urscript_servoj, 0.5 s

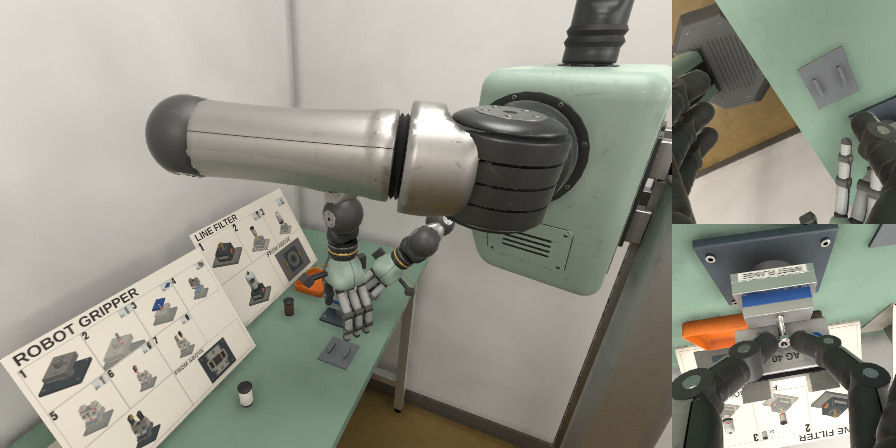R joints 63 43 -121 116 8 -53 5, 471 -85 104, 61 28 -74, -30 95 11, 7, tips 0 -13 144, 23 95 136, 0 12 146, -23 93 137. L joints 95 30 -115 128 -69 -11 -15, 364 126 204, 0 0 -100, 94 -34 0, 99, tips 0 59 145, 23 -58 147, 0 -58 147, -23 -58 147. Torso joints 941. Base. Camera -39 609 714, 59 -68 -43, -76 -66 0
servoj([1.0993, 0.7553, -2.1068, 2.0324, 0.1425, -0.9238, 0.0929]) # right
rq_move(240) # right
set_thumb([0.000, -0.013, 0.144]) # right
set_index([0.023, 0.095, 0.136]) # right
set_middle([0.000, 0.012, 0.146]) # right
set_ring([-0.023, 0.093, 0.137]) # right
servoj([1.6526, 0.5251, -2.0138, 2.2341, -1.2099, -0.1868, -0.2535]) # left
rq_move(54) # left
set_thumb([0.000, 0.059, 0.145]) # left
set_index([0.023, -0.058, 0.147]) # left
set_middle([0.000, -0.058, 0.147]) # left
set_ring([-0.023, -0.058, 0.147]) # left
set_torso([0.941])
set_base([0.000, 0.000, 0.0000])

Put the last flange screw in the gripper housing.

servoj([1.0955, 0.7515, -2.1089, 2.0245, 0.1494, -0.9205, 0.0886]) # right
rq_move(255) # right
set_thumb([0.000, -0.012, 0.144]) # right
set_index([0.023, 0.097, 0.135]) # right
set_middle([0.000, 0.010, 0.145]) # right
set_ring([-0.023, 0.097, 0.134]) # right
rq_move(53) # left
set_base([0.000, 0.000, 0.0002])
